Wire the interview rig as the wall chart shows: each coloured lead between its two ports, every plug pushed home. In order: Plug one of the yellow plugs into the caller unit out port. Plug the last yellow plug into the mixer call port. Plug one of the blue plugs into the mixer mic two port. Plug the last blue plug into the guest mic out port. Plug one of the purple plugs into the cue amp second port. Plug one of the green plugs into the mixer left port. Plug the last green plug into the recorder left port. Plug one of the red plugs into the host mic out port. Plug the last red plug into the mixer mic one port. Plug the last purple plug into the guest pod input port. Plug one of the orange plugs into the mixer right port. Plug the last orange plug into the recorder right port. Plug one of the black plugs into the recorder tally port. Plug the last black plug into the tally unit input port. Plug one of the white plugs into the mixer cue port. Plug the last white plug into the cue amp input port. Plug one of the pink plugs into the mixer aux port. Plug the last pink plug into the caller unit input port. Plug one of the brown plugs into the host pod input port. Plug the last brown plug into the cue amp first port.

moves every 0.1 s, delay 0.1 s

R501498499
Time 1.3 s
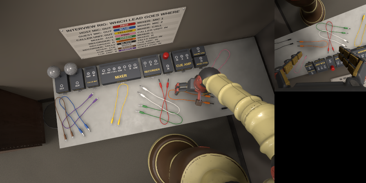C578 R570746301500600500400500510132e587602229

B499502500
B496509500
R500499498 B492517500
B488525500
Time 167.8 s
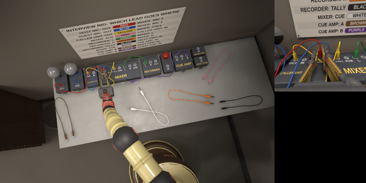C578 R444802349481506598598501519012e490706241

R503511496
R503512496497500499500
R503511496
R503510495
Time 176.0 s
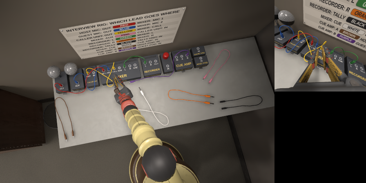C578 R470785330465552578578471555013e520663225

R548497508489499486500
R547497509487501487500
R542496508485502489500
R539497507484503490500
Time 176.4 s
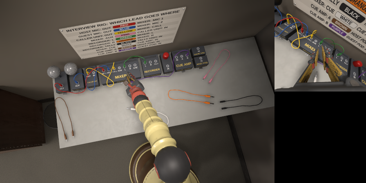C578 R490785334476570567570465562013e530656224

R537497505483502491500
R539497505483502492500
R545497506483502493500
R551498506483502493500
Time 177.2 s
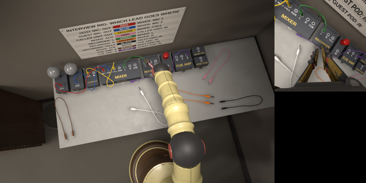C578 R529784341497597525567483572013e541657236

R544499507486501498500
R538501505488501498500
R528506503490500499500
R519509502493498500500
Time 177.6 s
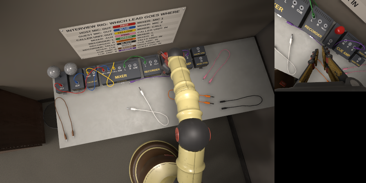C578 R547784344500600505567496574013e548663246

R510507501496487499500
R503501499499474499500
R499498498501462500500
R500498498501454500500
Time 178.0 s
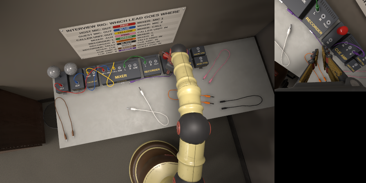C578 R550787345500600500545500589013e550668251

R501498499500450500500
R501499500500449500500
R500499500500449500500
R500498499500449500500
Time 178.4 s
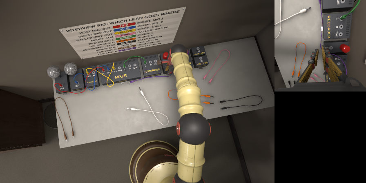C578 R550787345500600501473499596013e550668251

R500497499500448500500
R501498498500448500500
R501499498500449500500
R501499499500449500500
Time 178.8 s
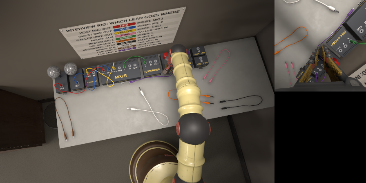C578 R550787345500600500414500550013e550668251

R501498499500449500500
R500498499500449500500
R500498499500449500500
R501498499500449500500
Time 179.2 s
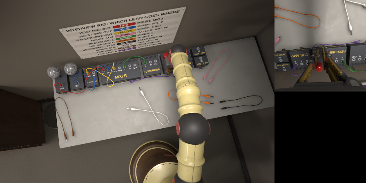C578 R550787345500600500403500477013e550668251

R501498499500449501500
R501498499500448501500
R501499499501448500500
R501499498501450500500
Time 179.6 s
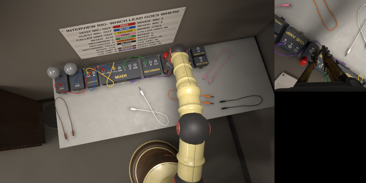C578 R550787345499600500446499416013e550668252

R501498498500453500500
R501498499500459500500
R501498499500470500500
R501498499500482500500
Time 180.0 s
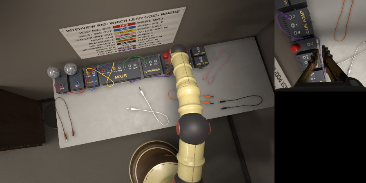C578 R550787345499600499512499401013e550668252

R501498499501492500500
hold
R501498498500500500500
hold
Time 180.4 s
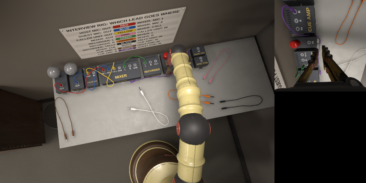C578 R550787345500600500519500402013e550668251

hold
hold
hold
R505506496503500501497
R510514492506500501507
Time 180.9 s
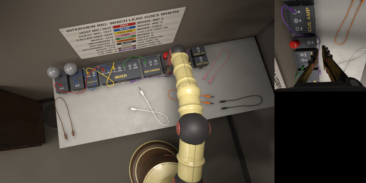C578 R551788345499600501519501402013e550668251

R512520490509500502500
R511520492511500502500
R508522495509500502500
R505523498507500501500
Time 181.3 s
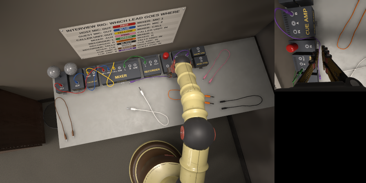C578 R555797342497599513519513403010e553666247

R502521501
R501516502
R501511502
R501508500
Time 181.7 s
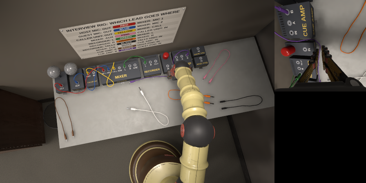C578 R555806343496598517519517403010e554669249

R501503499
hold
hold
hold
hold
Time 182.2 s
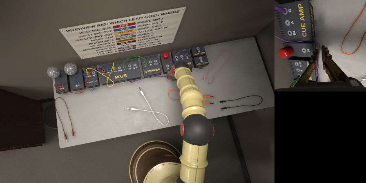C578 R555808343496598517519517403010e554671250

hold
hold
hold
R500499498
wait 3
R501499500
R501501500
R501504499
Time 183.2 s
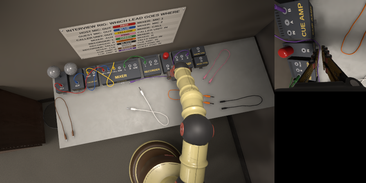C578 R555808343496598517519517403010e554671250

R500504499
R500504500
R500504500
R501504500
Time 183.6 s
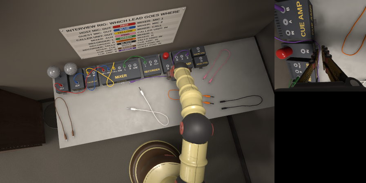C578 R555810344496598517519517403010e554673252

R501503500
R501503500
R501504500
R501504500
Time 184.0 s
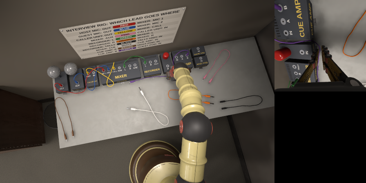C578 R555813344496598517519517403010e554674253

R500504500
R500504500
R501504500
R501504499
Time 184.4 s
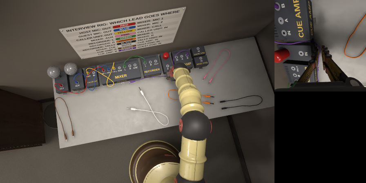C578 R555815344496598517519517403010e554676254

R500504499
R500503500
hold
hold
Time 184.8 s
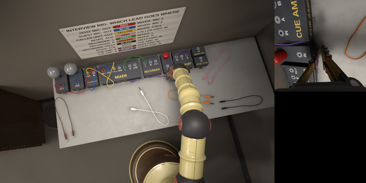C578 R555818345496598517519517403010e554677255

hold
hold
R500500499
R501500499496500499500
R501500498491500498500
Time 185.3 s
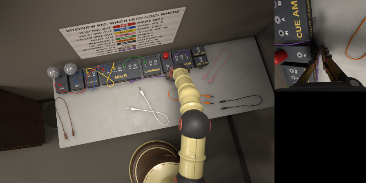C578 R555818345496598517519517403010e554677255

R500501498488500498500
R500500497488500498500
R501500496
R501500497497500500500
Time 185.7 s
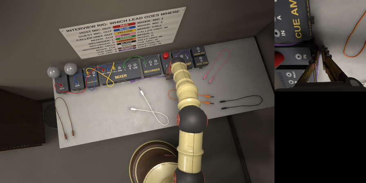C578 R555818344500600501519501402010e553683261

hold
R501501498500500500489
hold
hold
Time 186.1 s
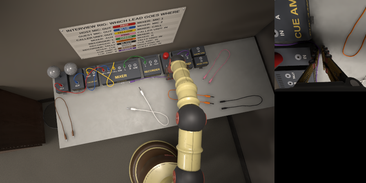C578 R555818344500600500519500402010e553683261

hold
hold
R501500497
hold
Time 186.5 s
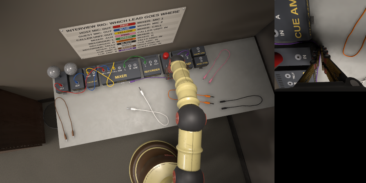C578 R555818344500600500520500402003e552683261

hold
hold
R503499492
R507498485500501500500
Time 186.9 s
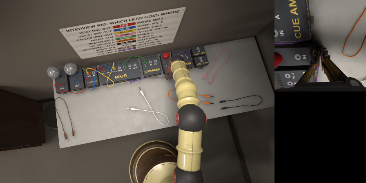C578 R555818344500600500520500402002e552683261

R510495478500503501500
R512492473500504501500
R513490472500505500500
R514491472499507500500
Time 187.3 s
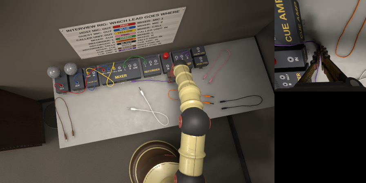C578 R559817336499600500516500401002e555677256

R519493477499508500500
R526496483499509500500
R531498488499509500500
R532498492500510500500
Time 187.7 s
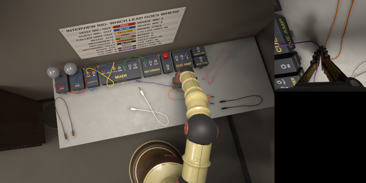C578 R569814326499600500503500400002e561672250

R533498493500509499500
R533498493500508499500
R531499494500507500500
R528498495500506500500
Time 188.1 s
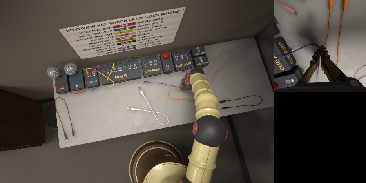C578 R581814324499600500491500400002e566672249

R523498495
R519499496500502499500
R514499496
R509498497500501500518
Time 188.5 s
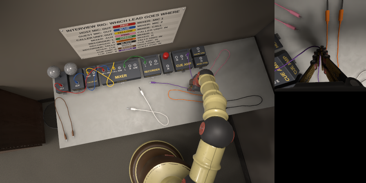C578 R591814323499600500485500401002e571672248

R505498498
hold
hold
hold
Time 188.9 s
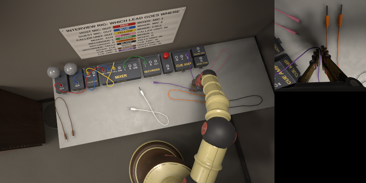C578 R594814322499600500484500401008e573673248

hold
hold
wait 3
R499499499
hold
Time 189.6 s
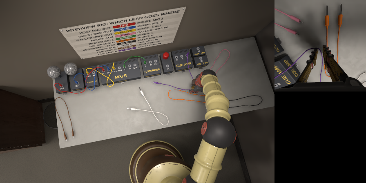C578 R594814322499600500484500401020e573673248

hold
hold
R498484499500500500504
R493470500
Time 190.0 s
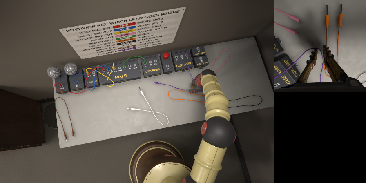C578 R594814322499600499484499401020e573673248

R478465503501501500500
R462471506501501501500
R452477509
R449482510500500502500
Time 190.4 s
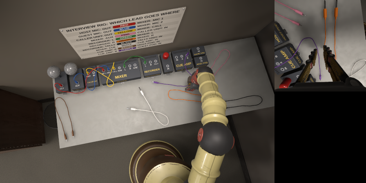C578 R582801324498600501483501401024e567666244

R448484511500499502500
R448484510500499502500
R448484508500500502500
R449483507500500503500
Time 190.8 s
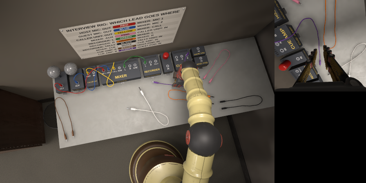C578 R557794329497600501484500401024e554662243

R450483508501499503500
R451483510501499503500
R453485510501500503500
R458487508
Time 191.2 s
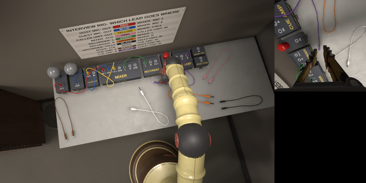C578 R538788332494600502485501401024e547661242

R465492505500500502500
R473495504500500502500
R483500502
R490502501500500501500
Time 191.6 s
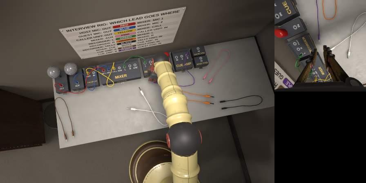C578 R523786334492600501484500401024e541662243

R496502500
hold
hold
hold
hold
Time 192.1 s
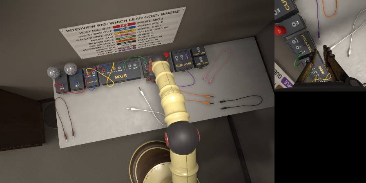C578 R521787335492600501484500401024e539663244

hold
R502498499
hold
R502498499
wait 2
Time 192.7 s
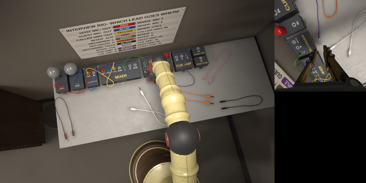C578 R522787335492600501484500401024e539663244

R510503498
R520508497
R527515497500502501500
R528520498500503501500
